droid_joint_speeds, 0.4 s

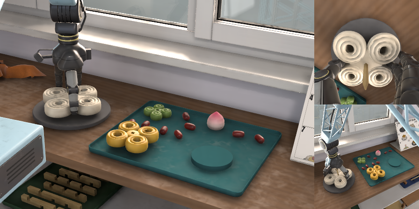R joints -9 47 5 99 -6 34 -17, 733 144 56, 0 0 -100, 82 57 0, 116, tips 0 -73 176, 30 94 176, 0 66 178, -30 95 176. Torso joints 522. Camera -548 -597 716, 85 31 -42, 35 -94 2

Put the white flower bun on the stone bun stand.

[0.00, 0.04, 0.00, -0.01, 0.00, -0.03, 0.00, 0.33, 0.000, 0.000, 0.000, 0.000, 0.000, 0.000, 0.000, 0.000, 0.000, 0.000, 0.000, 0.000, 0.000]
